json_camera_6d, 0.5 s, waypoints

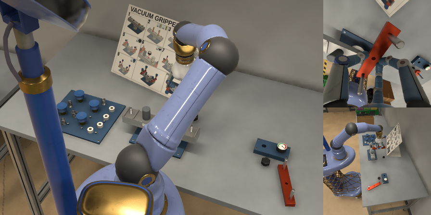R 81 -46 1471, 3 74 67, 92 23 -30, 19, tips 0 -30 146, 5 10 141, -7 10 141. Base. Camera 1145, 1 -73 -68
{"arm": {"position": [0.081, -0.046, 1.471], "rotation": [0.381, -0.633, 0.674, 0.924, 0.235, -0.302], "gripper": 0.019, "thumb": [0.000, -0.030, 0.146], "index": [0.005, 0.010, 0.141], "middle": [-0.007, 0.010, 0.141]}, "base": [0.000, 0.000, 0.000]}

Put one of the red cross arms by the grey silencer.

{"arm": {"position": [-0.092, -0.032, 1.464], "rotation": [0.382, -0.633, 0.673, 0.923, 0.223, -0.314], "gripper": 0.005, "thumb": [0.000, -0.007, 0.137], "index": [-0.001, -0.006, 0.133], "middle": [-0.001, -0.005, 0.133]}, "base": [0.000, 0.000, 0.000]}
